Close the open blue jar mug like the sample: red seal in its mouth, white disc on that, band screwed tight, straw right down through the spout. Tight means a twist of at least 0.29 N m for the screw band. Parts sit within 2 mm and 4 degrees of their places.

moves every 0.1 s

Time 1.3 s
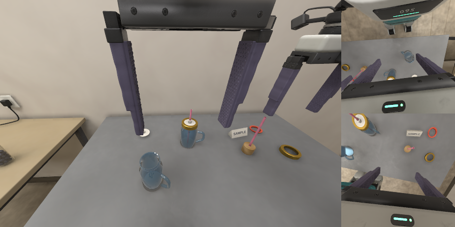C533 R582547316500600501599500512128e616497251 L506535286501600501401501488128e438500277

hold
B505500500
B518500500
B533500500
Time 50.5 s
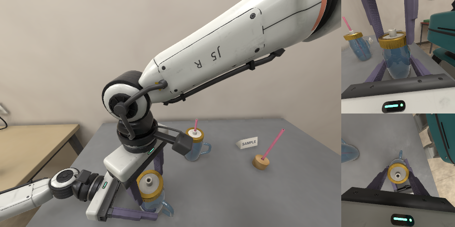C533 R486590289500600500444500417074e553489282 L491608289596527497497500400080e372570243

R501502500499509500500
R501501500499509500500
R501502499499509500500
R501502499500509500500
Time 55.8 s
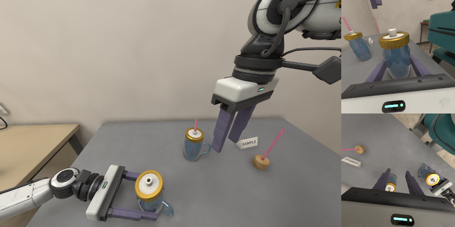C533 R539564304499600499412498452055e606499269 L491608289596527497497500400080e372570243

R546495516500500499492
R546496516500500499492
R547496516500500499492
R547496516500500498493e517515489
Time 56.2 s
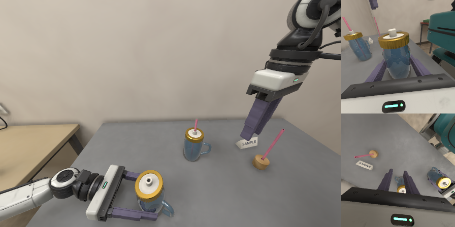C533 R557562310499600499412498452039e618508264 L491608289596527497497500400080e372570243

R546497517e514513489
R546498517e512514492
R547498517e511514493
R546500517e509512494
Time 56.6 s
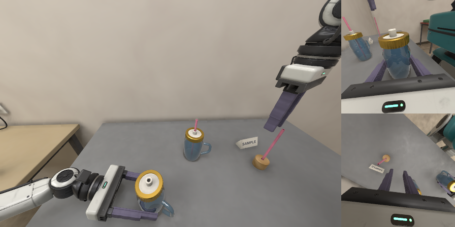C533 R580561317499600499412499452036e624515260 L491608289596527497497500400080e372570243

R543505516e508511495
R538511514e507512496
R526518510e506512497
R515522506
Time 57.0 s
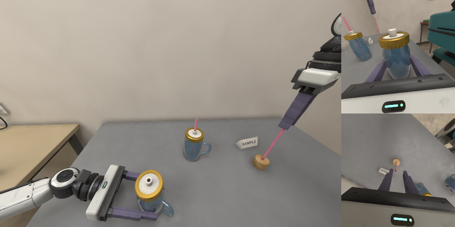C533 R595564323499600498412499452036e627520258 L491608289596527497497500400080e372570243

R507519503
R502515501
R500508500
hold
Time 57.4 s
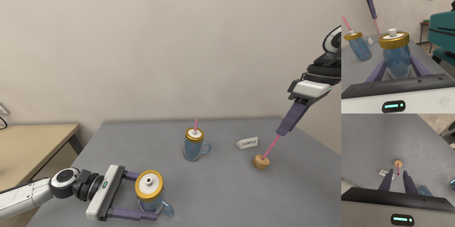C533 R598572324500600499412499452036e628523258 L491608289596527497497500400080e372570243

hold
R499502501500500500496
R499506501500500500492
R499510501
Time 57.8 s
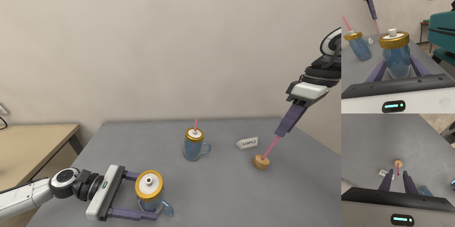C533 R598574324500600499412500452030e629524258 L491608289596527497497500400080e372570243

R499512501
R499511501500500501492
R499510501
R499508501
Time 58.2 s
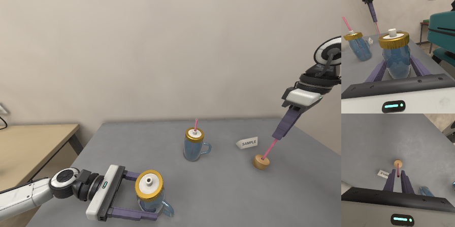C533 R597579324500600499412499452020e629525258 L491608289596527497497500400080e372570243

R499506501
hold
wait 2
R500500500500500500497
hold
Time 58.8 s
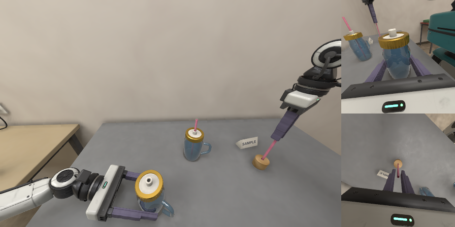C533 R597580325500600499412499452020e629526258 L491608289596527497497500400080e372570243

hold
R500500500500500500497
hold
R500500500500500500497
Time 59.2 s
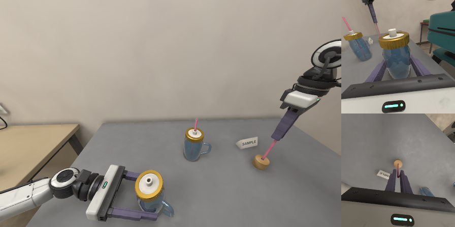C533 R597580325500600499412499452014e629526258 L491608289596527497497500400080e372570243

hold
R500500500500500500497
hold
R500500500500500500497
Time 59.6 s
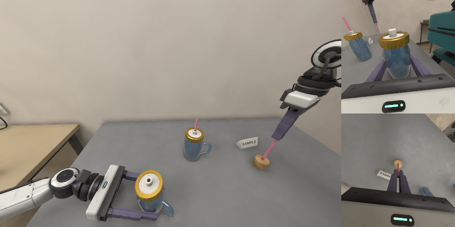C533 R597580325500600499412499452007e629526258 L491608289596527497497500400080e372570243

hold
hold
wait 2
R500494500
R500488500
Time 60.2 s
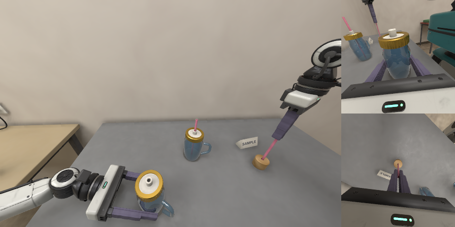C533 R597579325500600499412499452006e629525258 L491608289596527497497500400080e372570243

R500481500
R499475499
R496469499
R492466497
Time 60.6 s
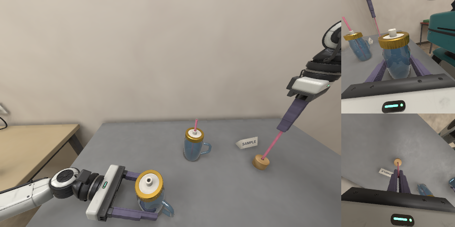C533 R596568325499600499412499452006e627522259 L491608289596527497497500400080e372570243

R485467494
R477471491
R472475490e490481502
R469478489e489480502
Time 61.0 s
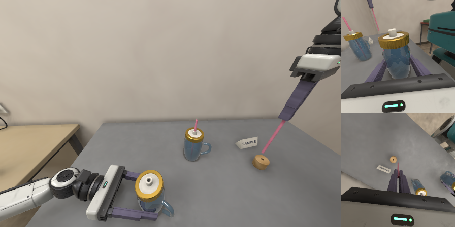C533 R587555321500600499412499452006e623514261 L491608289596527497497500400080e372570243

R467482488
R466485487500500500500
R465487487
R464489487
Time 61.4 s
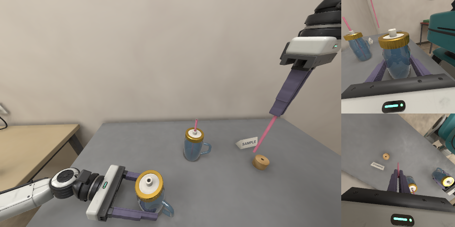C533 R574548316500600499412500452006e618507263 L491608289596526497497500400080e372570243

R464489488e484482504
R464490489e483481503
R465490488
R465491488
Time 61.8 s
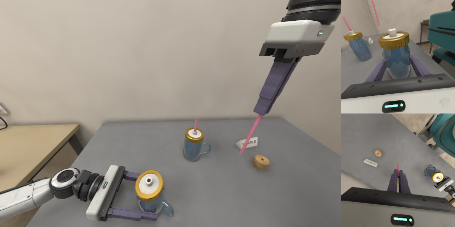C533 R556543310500600499412500452006e610499265 L491608289596526497497500400080e372570243

R464492488
R463493488
R463494488e477484503
R463495488e475484502
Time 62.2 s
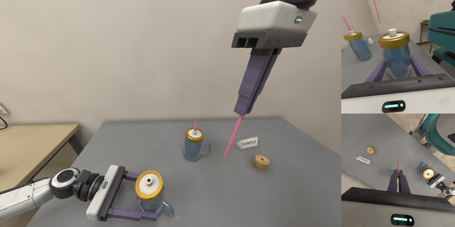C533 R542540305500600499412500452006e601492267 L491608289596526497497500400080e372570243

R463495488e475486503
R463496489e474487504
R463497489
R463498488
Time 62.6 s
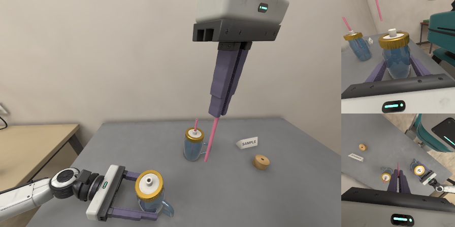C533 R523538300500600499412500452006e589486268 L491608289596526497497500400080e372570243

R462498488
R462499489
R462500489e469491500
R464501489
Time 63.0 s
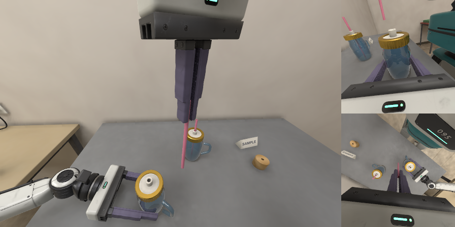C533 R508537295500600499412500452006e575482270 L491608289596526497497500400080e372570243

R465502490
R468502491
R473502493
R478502494
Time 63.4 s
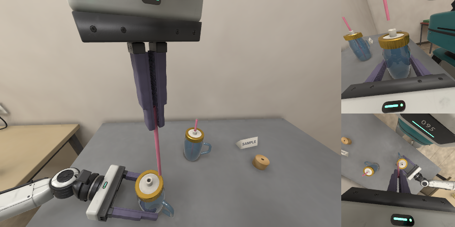C533 R492538290500600499412500452006e563480270 L491608289596526497497500400080e372570243

R483502495
R488501496
R494501498
hold
